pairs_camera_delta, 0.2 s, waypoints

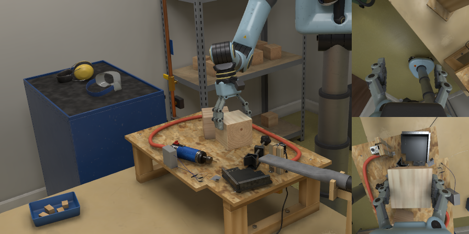R 185 24 1595, 18 97 16, -92 22 -31, 89. L 723 69 1380, 8 92 39, -97 -2 24, 104. Camera 808, -8 -92 -39

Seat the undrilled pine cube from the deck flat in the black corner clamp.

R: position x=+10 y=+15 z=-47 rotation rx=-0.3 ry=-0.4 rz=+0.3 grip=-23 | L: position x=+1 y=+0 z=-1
